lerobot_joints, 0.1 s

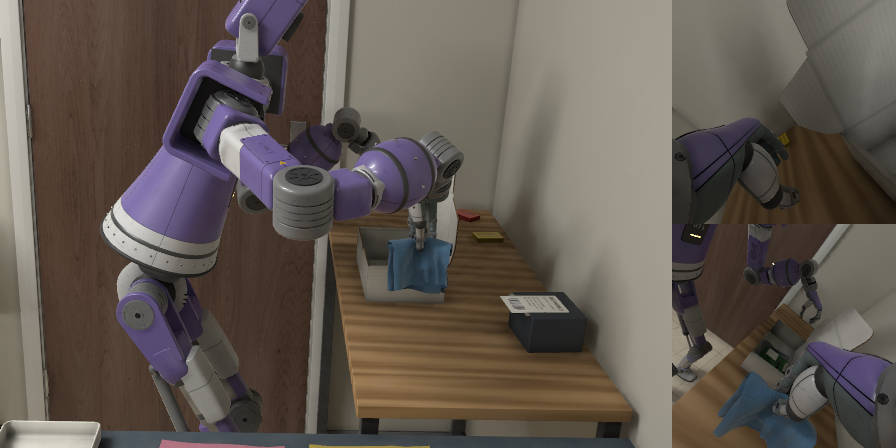R joints 86 64 -63 111 108 -72 -52, 418 -181 183, 7 0 -100, -5 100 0, 2, tips 15 33 125, 24 49 125, 4 51 126, -12 48 122. L joints 18 24 11 139 19 -88 16, 423 283 128, 20 2 -98, -97 -11 -21, 42, tips 15 -19 125, 21 -75 126, 4 -75 125, -13 -76 121. Torso joints 475. Base. Camera 222 -1705 748, 2 94 -33, 100 0 6
{"right_j1.pos": 86.4, "right_j2.pos": 64.4, "right_j3.pos": -63.0, "right_j4.pos": 111.4, "right_j5.pos": 108.2, "right_j6.pos": -71.5, "right_j7.pos": -52.5, "right_grip.pos": 3, "right_thumb_x.pos": 14.5, "right_thumb_y.pos": 32.8, "right_thumb_z.pos": 125.2, "right_index_x.pos": 23.6, "right_index_y.pos": 49.1, "right_index_z.pos": 125.4, "right_middle_x.pos": 4.3, "right_middle_y.pos": 51.5, "right_middle_z.pos": 126.2, "right_ring_x.pos": -12.3, "right_ring_y.pos": 47.6, "right_ring_z.pos": 122.0, "left_j1.pos": 17.7, "left_j2.pos": 24.0, "left_j3.pos": 11.5, "left_j4.pos": 138.9, "left_j5.pos": 19.1, "left_j6.pos": -88.5, "left_j7.pos": 15.6, "left_grip.pos": 43, "left_thumb_x.pos": 14.6, "left_thumb_y.pos": -18.6, "left_thumb_z.pos": 124.6, "left_index_x.pos": 20.7, "left_index_y.pos": -75.4, "left_index_z.pos": 125.5, "left_middle_x.pos": 3.6, "left_middle_y.pos": -75.2, "left_middle_z.pos": 125.4, "left_ring_x.pos": -12.7, "left_ring_y.pos": -75.6, "left_ring_z.pos": 121.4, "t1.pos": 474.6, "forward.pos": 0.0, "left.pos": 0.0, "turn_left.pos": 0.0}

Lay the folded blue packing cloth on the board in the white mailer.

{"right_j1.pos": 87.3, "right_j2.pos": 62.8, "right_j3.pos": -62.8, "right_j4.pos": 113.2, "right_j5.pos": 107.5, "right_j6.pos": -71.5, "right_j7.pos": -49.0, "right_grip.pos": 0, "right_thumb_x.pos": 17.3, "right_thumb_y.pos": 55.1, "right_thumb_z.pos": 117.2, "right_index_x.pos": 20.3, "right_index_y.pos": 38.2, "right_index_z.pos": 120.6, "right_middle_x.pos": 4.7, "right_middle_y.pos": 44.0, "right_middle_z.pos": 122.6, "right_ring_x.pos": -12.2, "right_ring_y.pos": 47.8, "right_ring_z.pos": 121.8, "left_j1.pos": 17.7, "left_j2.pos": 24.0, "left_j3.pos": 11.5, "left_j4.pos": 138.9, "left_j5.pos": 19.1, "left_j6.pos": -88.5, "left_j7.pos": 15.6, "left_grip.pos": 43, "left_thumb_x.pos": 14.6, "left_thumb_y.pos": -18.8, "left_thumb_z.pos": 124.6, "left_index_x.pos": 20.7, "left_index_y.pos": -75.5, "left_index_z.pos": 125.5, "left_middle_x.pos": 3.6, "left_middle_y.pos": -75.3, "left_middle_z.pos": 125.3, "left_ring_x.pos": -12.7, "left_ring_y.pos": -75.6, "left_ring_z.pos": 121.3, "t1.pos": 474.6, "forward.pos": -0.1, "left.pos": 0.1, "turn_left.pos": 0.0}
